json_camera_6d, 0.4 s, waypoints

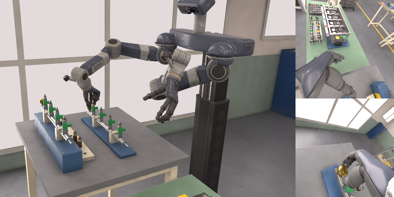R -324 41 1643, -4 95 32, 34 -29 89, 24, tips 4 27 123, 25 66 125, 6 66 124, -10 43 56, -22 42 51. L 17 34 1121, -76 65 11, -42 -61 67, 96, tips 15 12 123, 21 -106 124, 4 -106 125, -13 -107 122, -28 -104 102. Base. Camera 647, 4 -95 -31
{"right": {"position": [-0.324, 0.041, 1.643], "rotation": [-0.938, -0.146, 0.314, 0.344, -0.288, 0.894], "gripper": 0.024, "thumb": [0.004, 0.027, 0.123], "index": [0.025, 0.066, 0.125], "middle": [0.006, 0.066, 0.124], "ring": [-0.010, 0.043, 0.056], "little": [-0.022, 0.042, 0.051]}, "left": {"position": [0.017, 0.034, 1.121], "rotation": [-0.499, -0.455, -0.737, -0.424, -0.614, 0.666], "gripper": 0.096, "thumb": [0.015, 0.012, 0.123], "index": [0.021, -0.106, 0.124], "middle": [0.004, -0.106, 0.125], "ring": [-0.013, -0.107, 0.122], "little": [-0.028, -0.104, 0.102]}, "base": [0.000, 0.000, 0.000]}

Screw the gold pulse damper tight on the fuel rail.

{"right": {"position": [-0.326, 0.040, 1.642], "rotation": [-0.877, -0.183, 0.444, 0.478, -0.253, 0.841], "gripper": 0.008, "thumb": [0.023, 0.054, 0.114], "index": [0.021, 0.053, 0.121], "middle": [0.006, 0.056, 0.121], "ring": [-0.011, 0.044, 0.056], "little": [-0.021, 0.042, 0.050]}, "left": {"position": [0.017, 0.034, 1.121], "rotation": [-0.499, -0.455, -0.738, -0.424, -0.614, 0.666], "gripper": 0.096, "thumb": [0.015, 0.012, 0.123], "index": [0.021, -0.106, 0.124], "middle": [0.004, -0.106, 0.125], "ring": [-0.013, -0.107, 0.122], "little": [-0.028, -0.104, 0.102]}, "base": [0.000, 0.000, 0.000]}
